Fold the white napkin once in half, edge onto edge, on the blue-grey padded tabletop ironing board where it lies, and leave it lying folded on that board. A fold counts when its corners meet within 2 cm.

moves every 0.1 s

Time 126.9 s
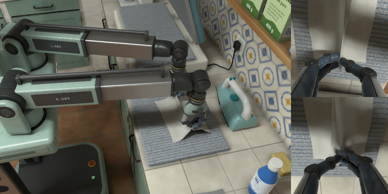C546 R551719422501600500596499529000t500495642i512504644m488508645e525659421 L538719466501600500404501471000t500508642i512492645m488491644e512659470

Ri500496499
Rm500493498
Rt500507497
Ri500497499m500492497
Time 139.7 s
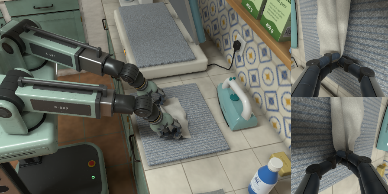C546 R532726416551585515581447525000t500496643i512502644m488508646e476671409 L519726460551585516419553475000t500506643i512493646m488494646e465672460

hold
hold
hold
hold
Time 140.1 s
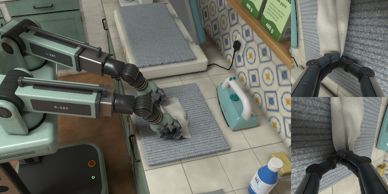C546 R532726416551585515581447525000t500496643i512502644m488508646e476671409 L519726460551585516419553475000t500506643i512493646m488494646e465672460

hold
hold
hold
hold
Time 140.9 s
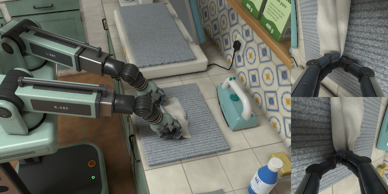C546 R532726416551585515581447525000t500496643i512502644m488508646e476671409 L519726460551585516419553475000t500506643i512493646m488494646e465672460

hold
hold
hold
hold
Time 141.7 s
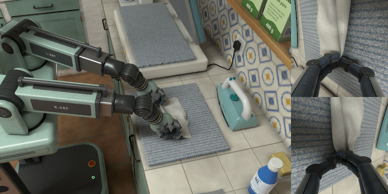C546 R532726416551585515581447525000t500496643i512502644m488508646e476671409 L519726460551585516419553475000t500506643i512493646m488494646e465672460

hold
hold
hold
hold
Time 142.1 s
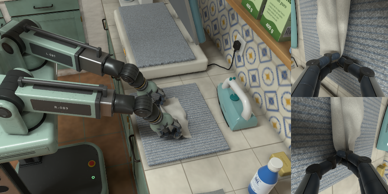C546 R532726416551585515581447525000t500496643i512502644m488508646e476671409 L519726460551585516419553475000t500506643i512493646m488494646e465672460

hold
hold
hold
hold
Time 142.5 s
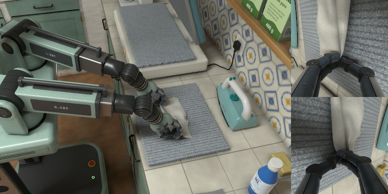C546 R532726416551585515581447525000t500496643i512502644m488508646e476671409 L519726460551585516419553475000t500506643i512493646m488494646e465672460

hold
hold
hold
hold
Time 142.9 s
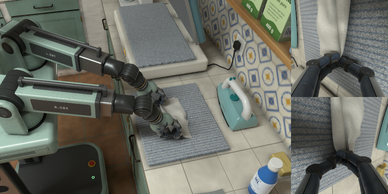C546 R532726416551585515581447525000t500496643i512502644m488508646e476671409 L519726460551585516419553475000t500506643i512493646m488494646e465672460

hold
hold
hold
hold
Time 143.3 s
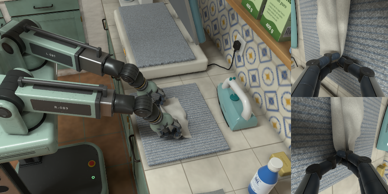C546 R532726416551585515581447525000t500496643i512502644m488508646e476671409 L519726460551585516419553475000t500506643i512493646m488494646e465672460

hold
R497500499500501502500 L499499500499501502500
R493500498499503504500 L498499500499503504500
R489499497499504505500 L497500500498504506500
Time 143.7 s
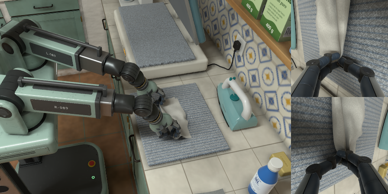C546 R531726416548586514583450524000t500496643i512502644m488508646e476671409 L519726460549586514417551477000t500506643i512493646m488494646e466671460

R487499498498505506500 L496500501498505506500
R487499498498505506500 L496500500498504506500
R489499498498504506500 L496499500499504505500
hold
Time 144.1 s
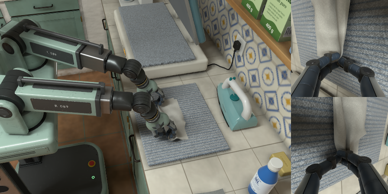C546 R526726415543590509588456520000t500496643i512502644m488508646e475669410 L517726460543590510413544480000t500506643i512493646m488494646e467670462

R497500499
hold
L500500501
hold
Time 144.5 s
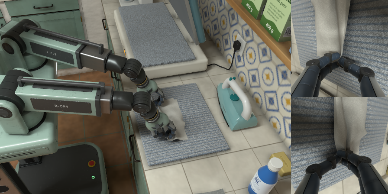C546 R526726415542590509588457520000t500496643i512502644m488508646e475669410 L517726460543590510412544481000t500506643i512493646m488494646e467669463

R500499500
hold
hold
L500500501
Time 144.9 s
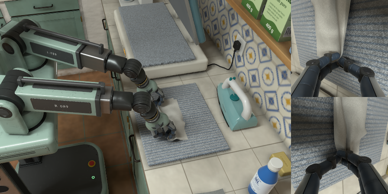C546 R526726415542590509588457520000t500496643i512502644m488508646e475669410 L517726460543590510412544480000t500506643i512493646m488494646e467669463

hold
hold
hold
L500500500
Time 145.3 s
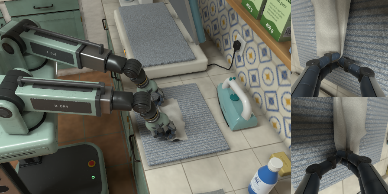C546 R526726415542590509588457520000t500496643i512502644m488508646e475669410 L517726460543590510412544480000t500506643i512493646m488494646e467670463

hold
hold
hold
hold
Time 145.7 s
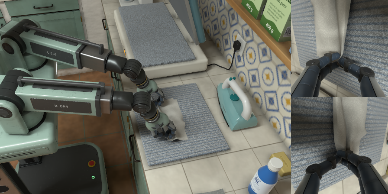C546 R526726415542590509588457520000t500496643i512502644m488508646e475669410 L517726460543590510412544481000t500506643i512493646m488494646e467670463

hold
hold
hold
R504493501 L504493502
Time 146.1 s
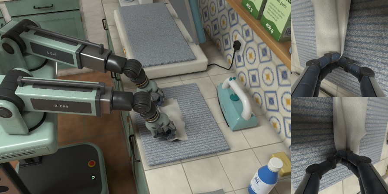C546 R526726415542590509588457520000t500496643i512502644m488508646e475669410 L517726460543590510412544481000t500506643i512493646m488494646e467670463

R508486502 L508486503
R516476504 L516476504
R523468506 L523468505
R531462508 L531461507
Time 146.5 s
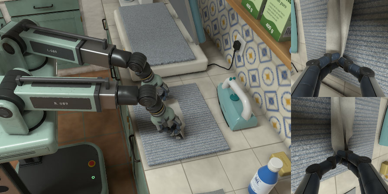C546 R532717416542590509588457520000t500496643i512502644m488508646e480664411 L523717461543590510412544481000t500506643i512493646m488494646e472664463

R536459509 L536459508
R540459509 L540459509
R542461509 L541461509
R540465509 L540464510500500500500
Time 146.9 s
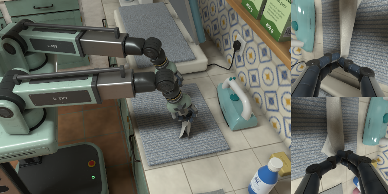C546 R547703419542590509588457520000t500496643i512502644m488508646e494652414 L538703464542590510412544480000t500506643i512493646m488494646e486652465

R536468509 L536469509
R529475508 L530475507
R523481506 L522481506
R515488503 L514488504
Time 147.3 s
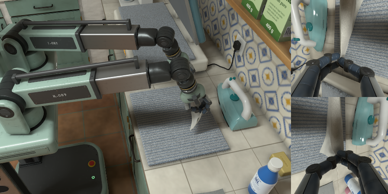C546 R557695422542590509588457520000t500496643i512502644m488508646e506644416 L548695467542590510412543480000t500506643i512493646m488494646e497644467

R508493502 L508493502
R503496501
L501498501
hold
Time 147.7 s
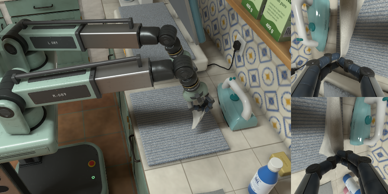C546 R558693422542590509588457520000t500496643i512502644m488508646e508643416 L549694467542590510412544480000t500506643i512493646m488494646e499643467

hold
hold
hold
hold
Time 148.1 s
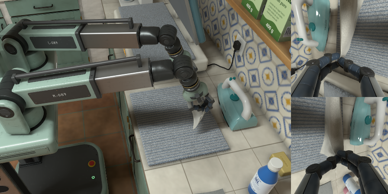C546 R558693422542590509588457520000t500496643i512502644m488508646e508643416 L550694467543590510412544480000t500506643i512493646m488494646e499643467

hold
hold
hold
hold
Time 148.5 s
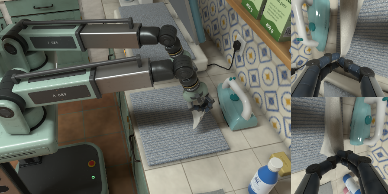C546 R558694422542590509588457520000t500496643i512502644m488508646e508643416 L550694467543590510412544480000t500506643i512493646m488494646e499643467

hold
hold
hold
hold
